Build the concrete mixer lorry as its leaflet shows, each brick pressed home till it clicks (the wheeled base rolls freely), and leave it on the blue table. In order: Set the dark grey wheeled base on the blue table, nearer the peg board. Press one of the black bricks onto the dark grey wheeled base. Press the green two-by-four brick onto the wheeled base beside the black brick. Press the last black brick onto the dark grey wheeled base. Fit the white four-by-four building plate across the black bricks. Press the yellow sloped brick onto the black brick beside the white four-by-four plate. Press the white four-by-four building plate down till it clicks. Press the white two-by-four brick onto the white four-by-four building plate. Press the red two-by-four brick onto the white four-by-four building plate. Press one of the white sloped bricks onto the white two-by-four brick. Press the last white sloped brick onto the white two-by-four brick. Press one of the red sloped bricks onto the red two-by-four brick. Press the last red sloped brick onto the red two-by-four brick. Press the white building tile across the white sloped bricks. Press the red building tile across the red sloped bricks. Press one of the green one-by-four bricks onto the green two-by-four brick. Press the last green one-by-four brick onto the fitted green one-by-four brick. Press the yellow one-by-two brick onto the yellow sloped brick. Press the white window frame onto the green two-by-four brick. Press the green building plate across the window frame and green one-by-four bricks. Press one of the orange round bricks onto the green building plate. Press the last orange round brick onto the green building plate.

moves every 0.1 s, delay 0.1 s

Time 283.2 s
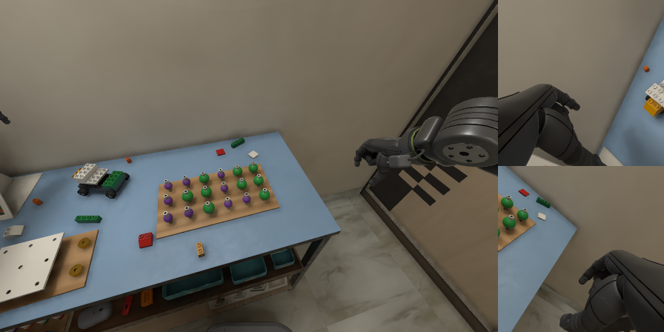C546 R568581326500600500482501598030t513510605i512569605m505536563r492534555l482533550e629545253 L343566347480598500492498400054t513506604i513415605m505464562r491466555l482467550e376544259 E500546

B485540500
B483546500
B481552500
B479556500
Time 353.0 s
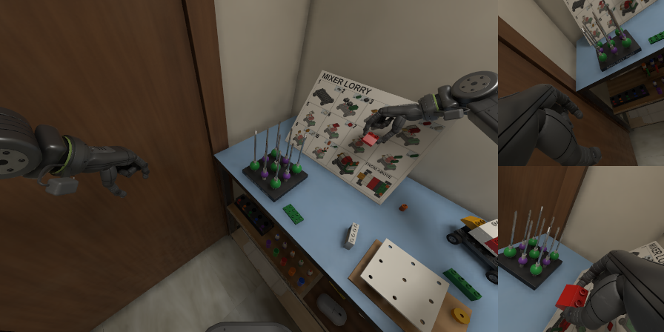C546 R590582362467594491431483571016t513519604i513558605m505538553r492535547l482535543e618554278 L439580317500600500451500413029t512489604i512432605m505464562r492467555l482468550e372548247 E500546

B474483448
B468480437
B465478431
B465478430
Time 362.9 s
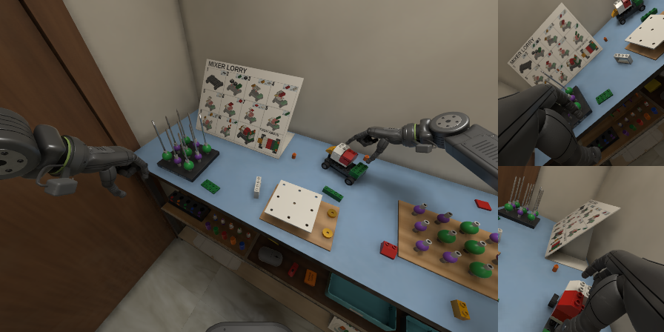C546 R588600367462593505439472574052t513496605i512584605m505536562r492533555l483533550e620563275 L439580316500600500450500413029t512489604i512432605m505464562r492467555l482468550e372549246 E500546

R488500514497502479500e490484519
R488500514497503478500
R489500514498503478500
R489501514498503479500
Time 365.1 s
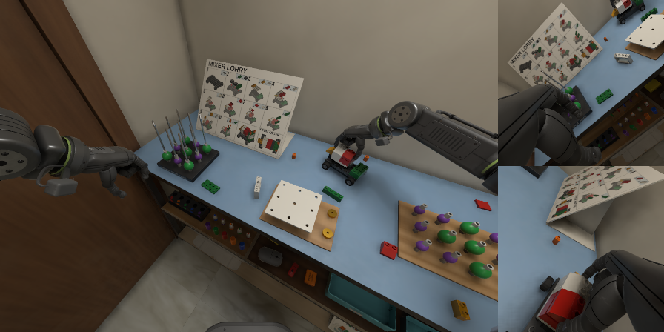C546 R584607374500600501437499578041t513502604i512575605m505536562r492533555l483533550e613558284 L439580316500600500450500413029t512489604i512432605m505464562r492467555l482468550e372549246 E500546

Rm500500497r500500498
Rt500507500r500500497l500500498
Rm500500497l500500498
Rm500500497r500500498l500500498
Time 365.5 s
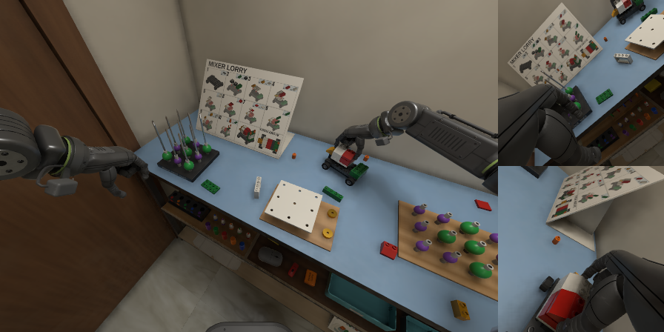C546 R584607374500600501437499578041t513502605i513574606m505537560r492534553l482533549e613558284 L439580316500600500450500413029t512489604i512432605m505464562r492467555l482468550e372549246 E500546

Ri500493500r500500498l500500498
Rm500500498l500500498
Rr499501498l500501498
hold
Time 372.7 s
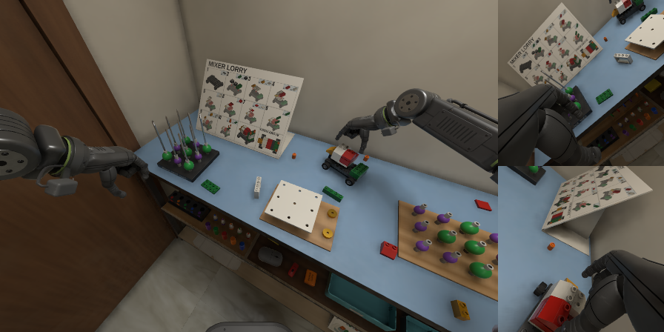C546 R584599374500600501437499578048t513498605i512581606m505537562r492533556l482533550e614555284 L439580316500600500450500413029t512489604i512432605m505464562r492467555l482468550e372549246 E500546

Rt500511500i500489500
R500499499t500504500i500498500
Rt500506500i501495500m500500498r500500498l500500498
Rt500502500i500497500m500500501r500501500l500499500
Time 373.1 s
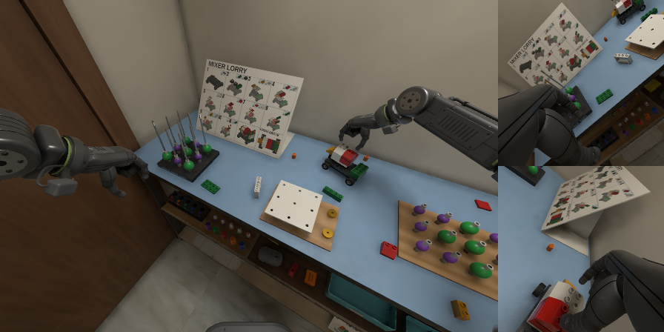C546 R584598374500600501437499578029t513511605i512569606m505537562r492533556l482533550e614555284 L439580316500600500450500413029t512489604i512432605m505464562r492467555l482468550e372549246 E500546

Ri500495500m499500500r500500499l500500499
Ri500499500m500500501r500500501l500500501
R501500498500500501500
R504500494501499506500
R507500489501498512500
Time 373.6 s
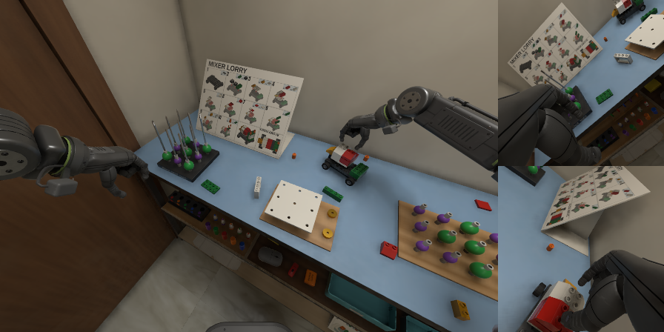C546 R584598374500600501437499578026t513513605i513566606m505537562r492533555l482533550e614555284 L439580316500600500450500413029t512489604i512432605m505464562r492467555l482468550e372549246 E500546

R510500485502498517500
R512501483503498520500
R513501483503498521500e512509481
R513501483503498521500e510510483
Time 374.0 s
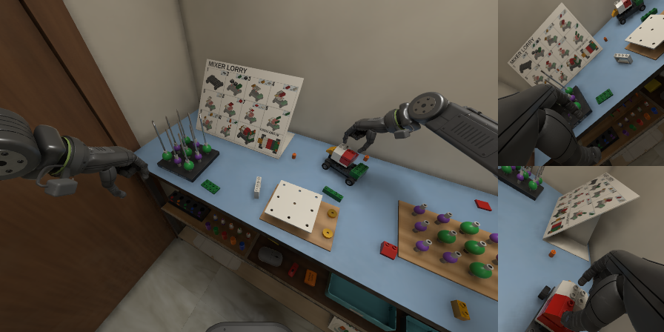C546 R586598371485599502437489577026t513513605i513566606m505537562r492533556l482533550e617558280 L439580316500600500450500413029t512489604i512432605m505464562r492467555l482468550e372549246 E500546

R513501483503498521500
R512503484503498520500
R509512488502498515500
R505522493
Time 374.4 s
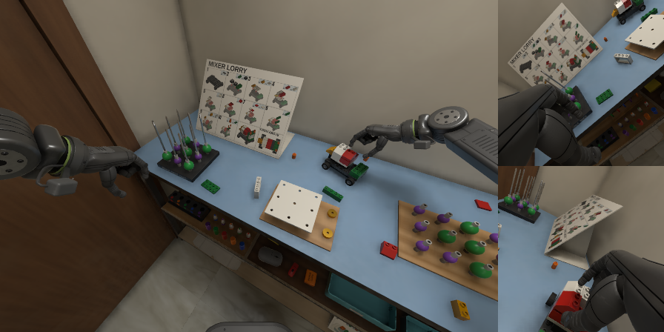C546 R589599366464593505439472575026t513513605i513566606m505537562r492533556l482533550e620561274 L439580316500600500450500413029t512489604i512432605m505464562r492467555l482468550e372549246 E500546

R501523497
R500518498
R500511499
R500508499
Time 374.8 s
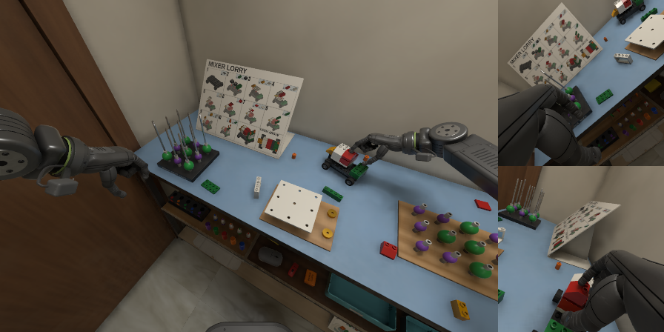C546 R590605365456590505441467573026t513513605i513566606m505537562r492533556l482533550e620565274 L439580316500600500450500413029t512489604i512432605m505464562r492467555l482468550e372549246 E500546

R500508499i500498500
R500510499i500496500
R500511499i500493500
R500511499i500492499
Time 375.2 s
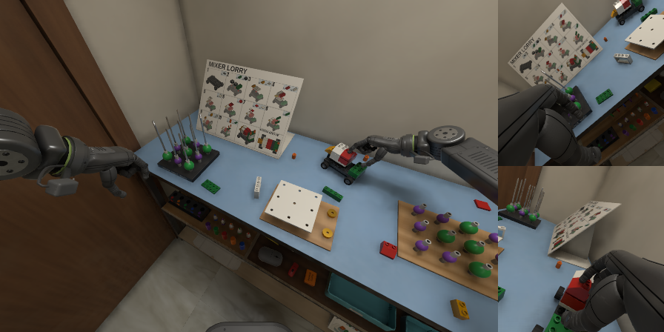C546 R590606365456590506441466573028t513513605i513571606m505537562r492533556l482533550e620566274 L439580317500600500450500413029t512489604i512432605m505464562r492467555l482468550e373549247 E500546

R500512499i500490499
R500513499499500499500i500487499
Ri500485499
Ri499483500
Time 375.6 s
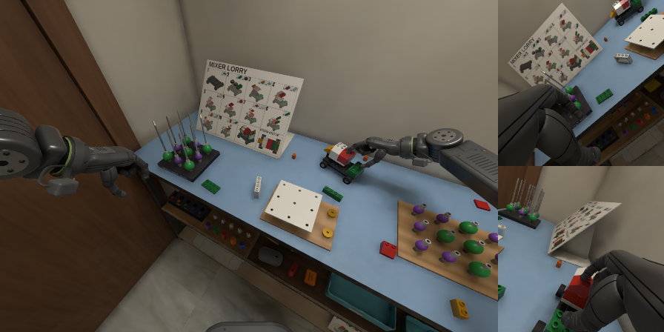C546 R590607365455589507441465573031t513513605i513576605m505537562r492533556l482533550e620567275 L439580317500600500450500413029t512489604i512432605m505464562r492467555l482468550e373549247 E500546

Ri499481499
Ri499480499
R501506499i500477499
R501501499i500476499
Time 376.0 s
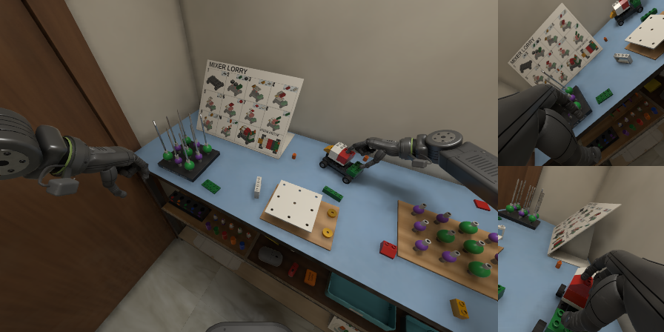C545 R590608366455589508442463572031t513513605i513576605m505537562r492533556l482533550e620567275 L439580317500600500450500413029t512489604i512432605m505464562r492467555l482468550e373549247 E500546

R501499500i501474498
R500498500i501475497
R500499499
R500500499
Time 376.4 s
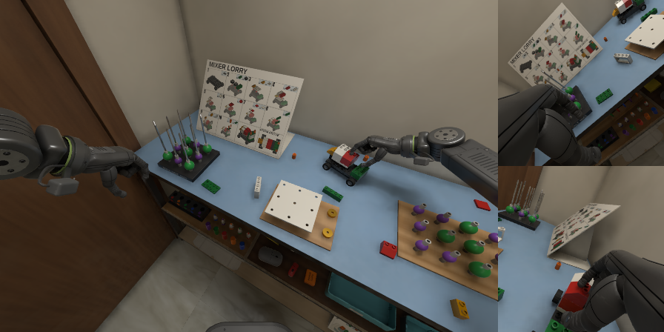C546 R590606365455589507441464573023t513513605i513560605m505537562r492533556l482533550e620566274 L439580317500600500450500413029t512489604i512432605m505464562r492467555l482468550e373549247 E500546

R501499499
R500498499i500499500
Ri499504501
Ri499507502
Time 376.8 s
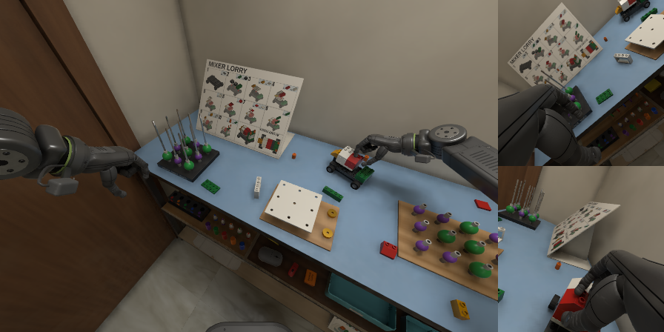C546 R590605365456589506441466573017t513513605i514548602m505537562r492533556l482533550e620566274 L439580317500600500450500413029t512489604i512432605m505464562r492467555l482468550e372549247 E500546

Ri499509502
Ri499511502
Ri500511501
R500499499i500508501
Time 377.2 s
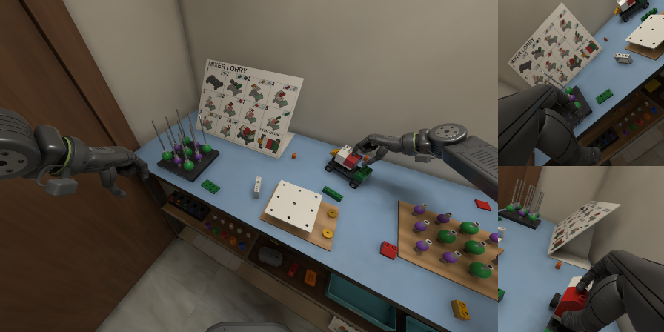C546 R590605365456590506441467573021t513513605i513557605m505537562r492533556l482533550e620565273 L439580316500600500450500413029t512489604i512432605m505464562r492467555l482468550e372549246 E500546

Ri500505500
Lt500501500
R500497499 L492500500500504500500i500499500
R500494499 L480500501500511500500
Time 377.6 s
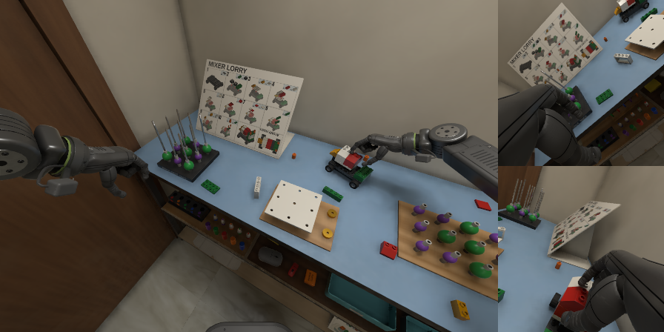C546 R590605365456590506441467573026t513513605i513566605m505537562r492533556l482533550e620565274 L439580316500600500450500413029t512489604i512432605m505464562r492467555l482468550e372549246 E500546

R497483495500502498500 L469499503500517500500
R493470488500505496500 L463499504500521500500
R487464479499509492500 L460500504500523500500
R482466470498513490500 L460501504501523500500
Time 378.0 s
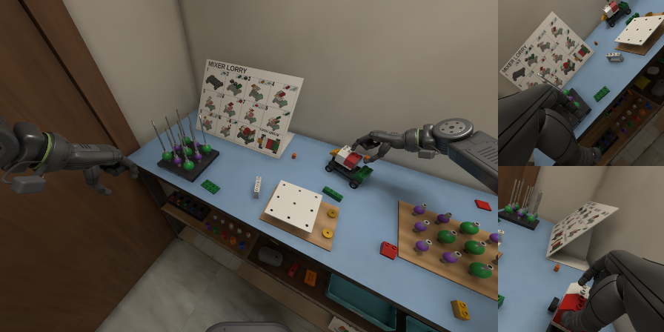C546 R590601364458590506442468574026t513513605i513566605m505537562r492533556l482533550e621563271 L431580317500600500439500421030t512489604i512431605m505464562r492467555l482468550e372551242 E500546

R478471463497515488500 L461505504501523500500
R476475460497516488500 L464512504501523500500
R474477458496516488500 L469520504500523500500
R474479458495517488500 L476528503500523500500
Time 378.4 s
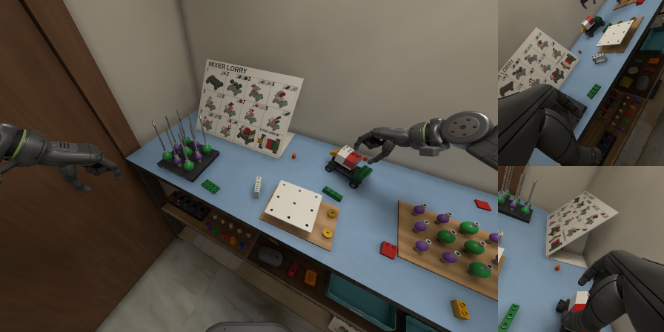C546 R583591353473596509451478585026t513513605i513566605m505537562r492533556l482533550e627556260 L418582319500600500419500441030t512490604i512431605m505464562r492467555l482468550e372552240 E500546

R473480458494517488500 L484533502500523500500
R474481458494517488500 L490535501500522500500
R476481459494517488500 L495532500501519501500
R477482461493517488500 L498527499501516501500
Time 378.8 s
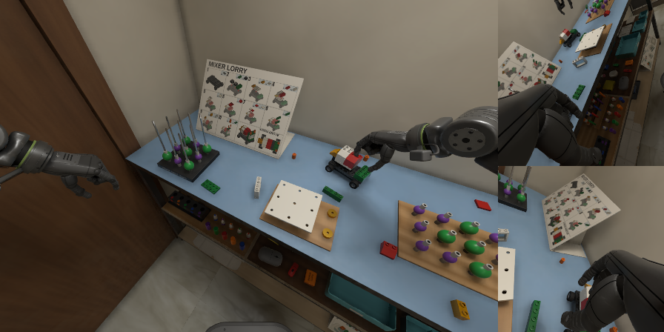C546 R576585339487599507465489593026t513513605i513566605m505537562r492533556l482533550e629552252 L413592320501600499407501463030t512490604i512431605m505464562r492467555l482468550e372552242 E500546

R480484465493515490500 L499519498501512501500
R483486471494513492500 L500511499500507500500
R489491479495509494500 L500505499
R494494487
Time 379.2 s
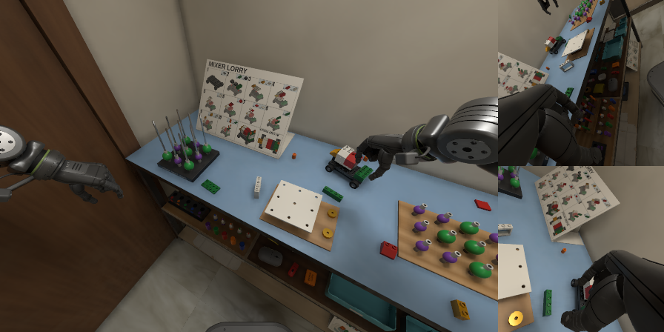C546 R570580329498600502480497598026t513513605i513566605m505537562r492533556l482533550e629551253 L412598320500600500403500474030t512490604i512431605m505464562r492467555l482468550e372552245 E500546

hold
hold
hold
R500500499
hold
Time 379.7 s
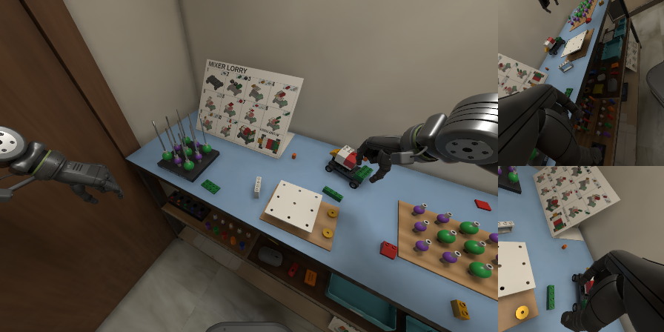C546 R569579327501600500483500598026t513513605i513566605m505537562r492533556l482533550e629551255 L413598320500600500403500475030t512490604i512431605m505464562r492467555l482468550e372552245 E500546

hold
hold
R500500499
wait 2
R500500499 B500499499
B497492495
B492479488
B487465480
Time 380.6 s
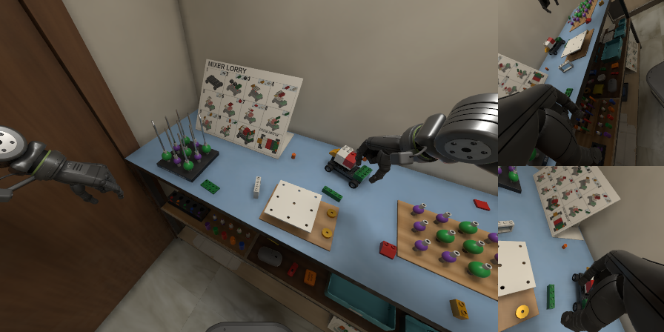C546 R569579327501600500483501598026t513513605i513566605m505537562r492533556l482533550e630551254 L413598320501600500403500475030t512490604i512431605m505464562r492467555l482468550e373552245 E500546

B483453474
B480446470
B479443468
B480444468
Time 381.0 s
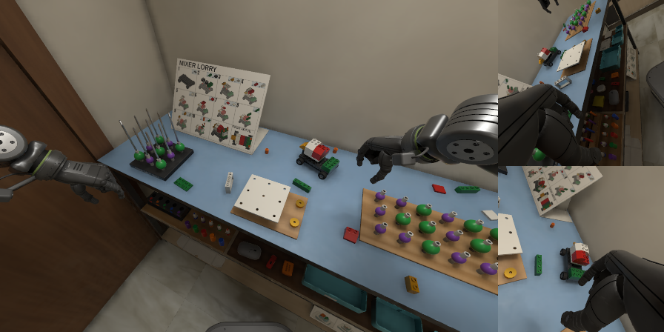C546 R569579326500600500483501598026t513513605i513566605m505537562r492533556l482533550e629551254 L413598320500600500403500475030t512490604i512431605m505464562r492467555l482468550e372552245 E500546

B482449471
B485458476
B489471483
B494485491
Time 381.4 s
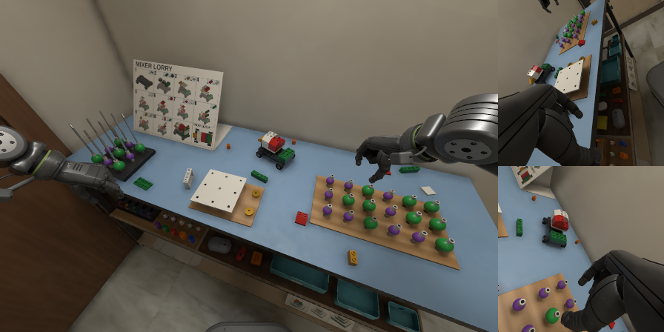C546 R568580327500600500483500598026t513513605i513566605m505537562r492533556l482533550e627551255 L412598320500600500403500475030t512490604i512431605m505464562r492467555l482468550e371552245 E500546

B497491495
B498484492
B495469484
B492455476
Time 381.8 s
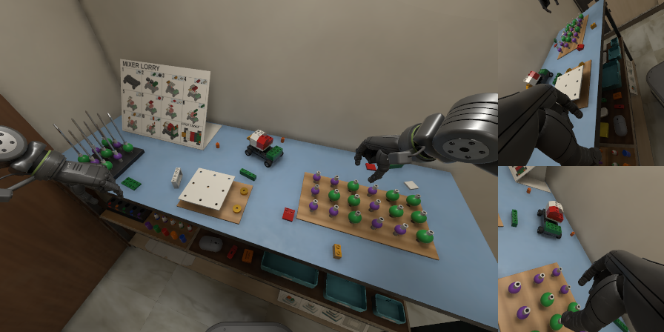C546 R569579327501600500483501598026t513513605i513566605m505537562r492533556l482533550e631551255 L413599320501600500403501475030t512490604i512431605m505464562r492467555l482468550e374552245 E500546

B490445471
B489440469
B489440469
B490444471
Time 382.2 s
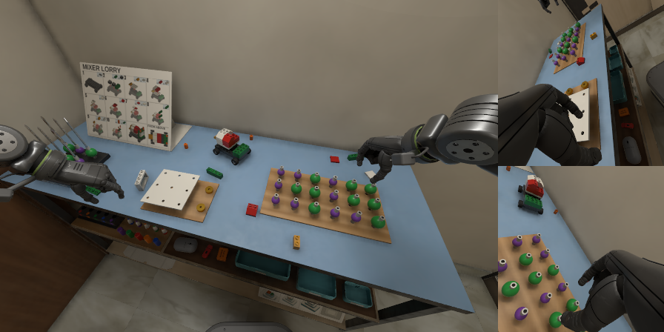C546 R569580327500600500483500598026t513513605i513566605m505537562r492533556l482533550e628551254 L413598320500600500403500475030t512490604i512431605m505464562r492467555l482468550e372552245 E500546

B492452474
B493464480
B496478488
B499489494
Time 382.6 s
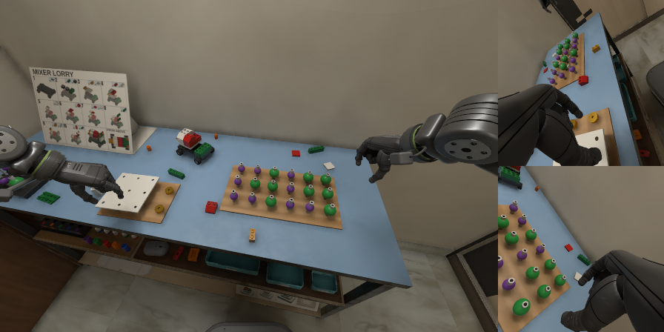C546 R568580327500600500483500598026t513513605i513566605m505537562r492533556l482533550e627551255 L412598320500600500403500475030t512490604i512431605m505464562r492467555l482468550e371552245 E500546

B500488493
B500476487
B500460479
B500448472
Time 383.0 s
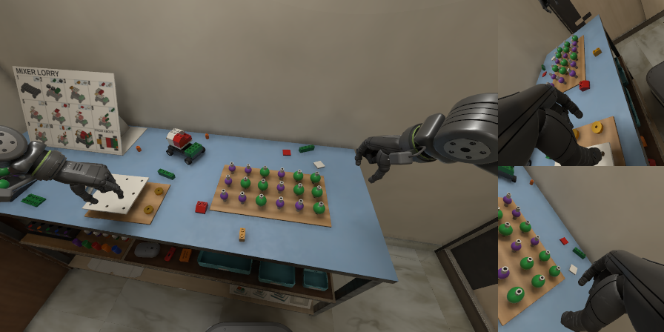C546 R569579327502600499483501598026t513513605i513566605m505537562r492533556l482533550e632551255 L413599320501600500403501475030t512490604i512431605m505464562r492467555l482468550e375552245 E500546

B499441468
B499439467
B499441468
B499449472
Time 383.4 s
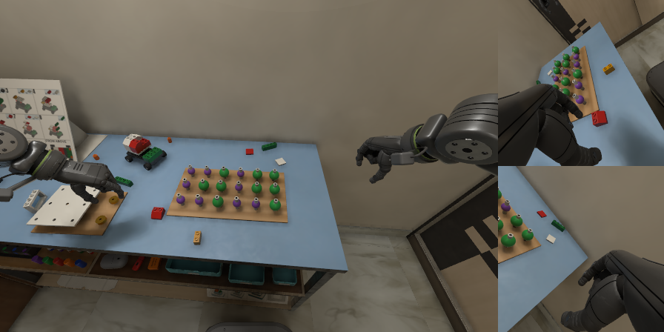C546 R569580327500600499483501598026t513513605i513566605m505537562r492533556l482533550e628551254 L412598320500600500403500475030t512490604i512431605m505464562r492467555l482468550e371552245 E500546

B500460478
B500474486
hold
hold
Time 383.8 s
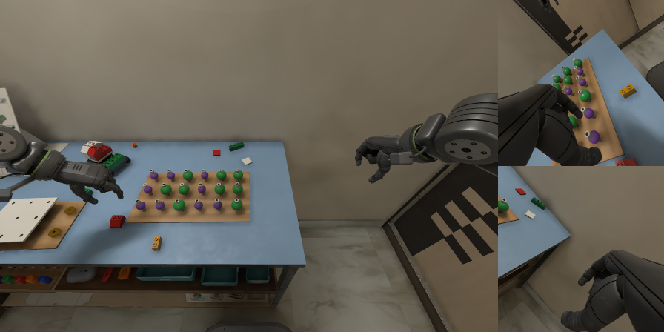C546 R568580327500600500483500598026t513513605i513566605m505537562r492533556l482533550e628551255 L412598320500600500403500475030t512490604i512431605m505464562r492467555l482468550e372552246 E500546

hold
hold
hold
hold
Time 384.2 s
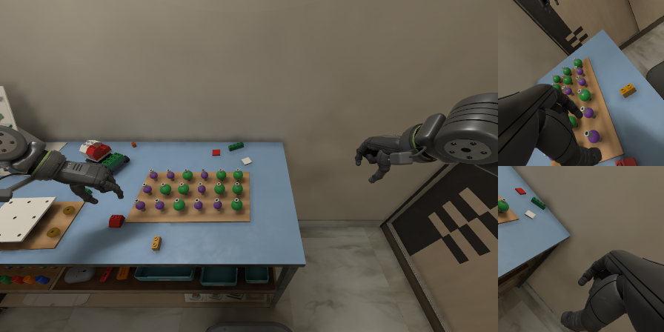C546 R569579327501600500483500598026t513513605i513566605m505537562r492533556l482533550e630551255 L413599320501600500403501475030t512490604i512431605m505464562r492467555l482468550e373552245 E500546

hold
hold
hold
hold
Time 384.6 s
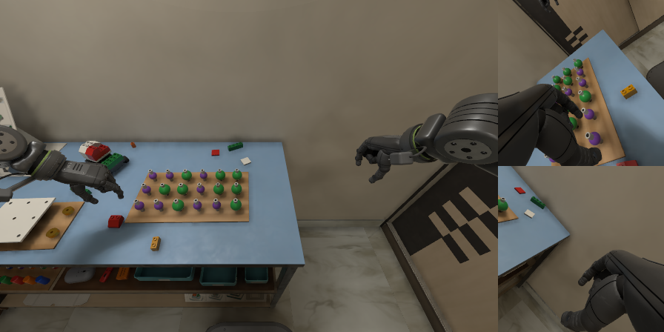C546 R569579327501600500483501598026t513513605i513566605m505537562r492533556l482533550e629551255 L413598320500600500403500475030t512490604i512431605m505464562r492467555l482468550e372552245 E500546

hold
L485507500500506500500
L471516501500513500500
L469530501500517500500
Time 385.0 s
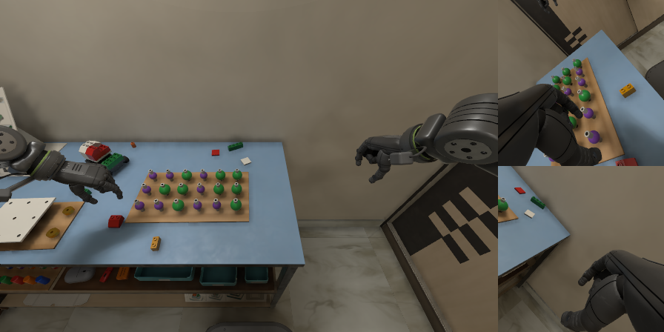C546 R569579327500600500483500598026t513513605i513566605m505537562r492533556l482533550e628551255 L411599320500600500403500477030t512490604i512431605m505464562r492467555l482468550e372552246 E500546

L477540500500518500500
L488542500501516500500
L495536499501513501500
L498524499501509501500
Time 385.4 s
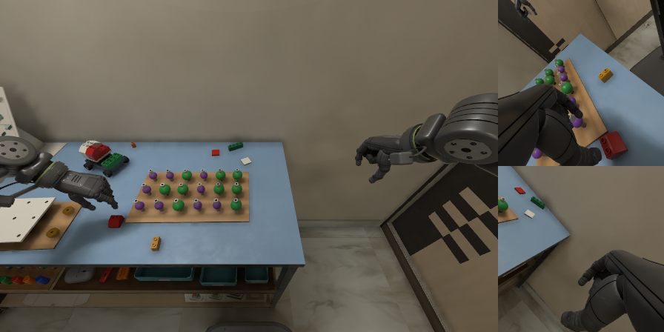C546 R569579327501600500483500598026t513513605i513566605m505537562r492533556l482533550e629551255 L404611321501600500400501496030t512490604i512431605m505464562r492467555l482468550e373553250 E500546

hold
L500505499
hold
L501500499500500500500
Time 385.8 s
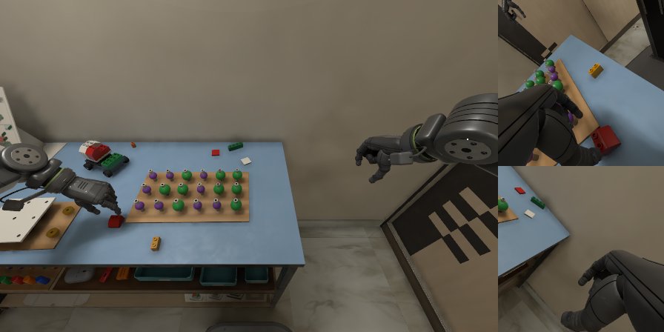C546 R569579327501600500483500598026t513513605i513566605m505537562r492533556l482533550e629551255 L403616321500600500400500502030t512490604i512431605m505464562r492467555l482468550e374553253 E500546

hold
L500500499
L499507500
L498515500500499500500
L498521500
L499524500
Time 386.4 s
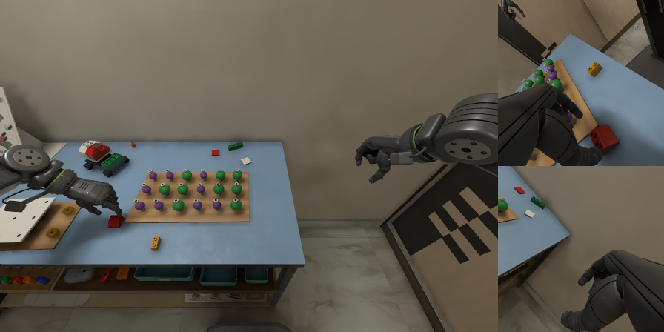C546 R569579327501600500483500598026t513513605i513566605m505537562r492533556l482533550e629551255 L403617321500600500400500501030t512490604i512431605m505464562r492467555l482468550e374554254 E500546

L500520499
L501516499
hold
L500504499
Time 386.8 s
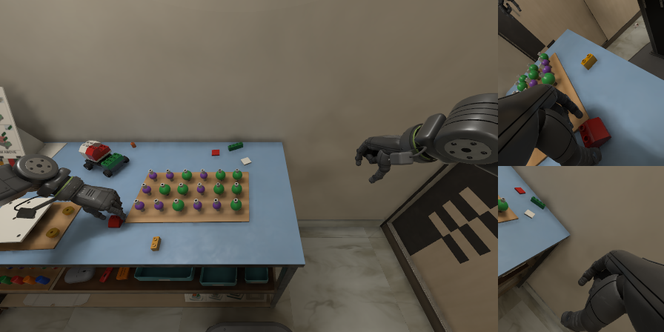C546 R569579327501600500483501598026t513513605i513566605m505537562r492533556l482533550e629551255 L403624321500600500400500501030t512490604i512431605m505464562r492467555l482468550e374555255 E500546

hold
hold
hold
Lt500494500i500505500
hold
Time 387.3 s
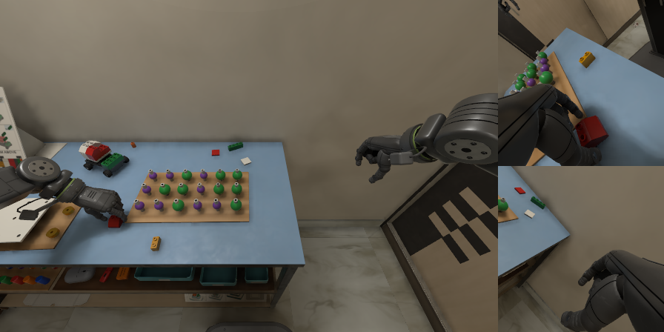C546 R569579327501600500483500598026t513513605i513566605m505537562r492533556l482533550e629551255 L403625321500600500400500501030t512489604i512431605m505464562r492467555l482468550e374555256 E500546

Li500505500
Lt500496500i500505500
Lt500497500i500504500
Lt500497500i500504500
